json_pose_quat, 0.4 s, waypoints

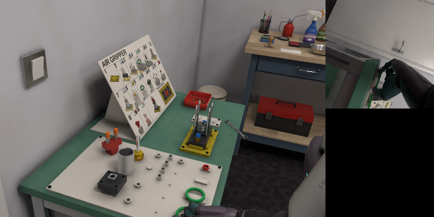R 437 325 14, 67 -64 -37, 69 72 2, 28, tips 15 19 124, 15 80 125, 6 44 67, -10 40 60, -21 40 54. Base. Camera 344 881 588, 27 -85 -46, -94 -33 6
{"arm": {"position": [0.437, 0.325, 0.014], "rotation": [0.522, 0.316, 0.766, -0.202], "gripper": 0.028, "thumb": [0.015, 0.019, 0.124], "index": [0.015, 0.080, 0.125], "middle": [0.006, 0.044, 0.067], "ring": [-0.010, 0.040, 0.060], "little": [-0.021, 0.040, 0.054]}, "base": [0.000, 0.000, 0.000]}

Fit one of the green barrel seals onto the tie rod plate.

{"arm": {"position": [0.437, 0.325, 0.019], "gripper": 0.014, "thumb": [0.016, 0.029, 0.122], "index": [0.016, 0.068, 0.124], "middle": [0.006, 0.044, 0.063], "ring": [-0.010, 0.041, 0.057], "little": [-0.021, 0.041, 0.052]}}
